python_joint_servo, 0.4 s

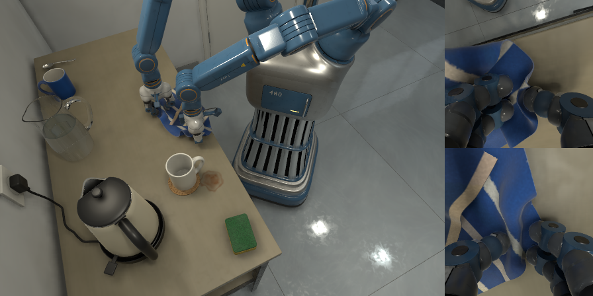R joints 7 41 -38 109 18 26 10, 378 -423 823, 0 0 -100, 50 -87 0, 17, tips 0 -20 116, 15 19 117, -15 19 117. L joints -33 85 21 56 -43 61 -83, 444 -253 817, 0 -1 -100, 85 53 -1, 9, tips 0 16 110, 15 -15 113, -15 -16 113. Torso joints 166. Camera 951 52 1584, -51 -22 -83, -33 94 -4
right.servo_j([0.125, 0.713, -0.666, 1.894, 0.306, 0.459, 0.167])
right.gripper.move(0.017)
right.move_thumb(0.000, -0.020, 0.116)
right.move_index(0.015, 0.019, 0.117)
right.move_middle(-0.015, 0.019, 0.117)
left.servo_j([-0.569, 1.490, 0.362, 0.973, -0.743, 1.064, -1.444])
left.gripper.move(0.009)
left.move_thumb(0.000, 0.016, 0.110)
left.move_index(0.015, -0.015, 0.113)
left.move_middle(-0.015, -0.016, 0.113)
torso.move(0.166)

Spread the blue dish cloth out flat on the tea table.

right.servo_j([0.131, 0.720, -0.662, 1.892, 0.309, 0.452, 0.165])
right.gripper.move(0.002)
right.move_thumb(0.000, -0.013, 0.116)
right.move_index(0.015, 0.011, 0.120)
right.move_middle(-0.015, 0.010, 0.120)
left.servo_j([-0.569, 1.502, 0.361, 0.961, -0.743, 1.066, -1.448])
left.gripper.move(0.003)
left.move_thumb(0.000, 0.014, 0.111)
left.move_index(0.015, -0.011, 0.113)
left.move_middle(-0.015, -0.013, 0.113)
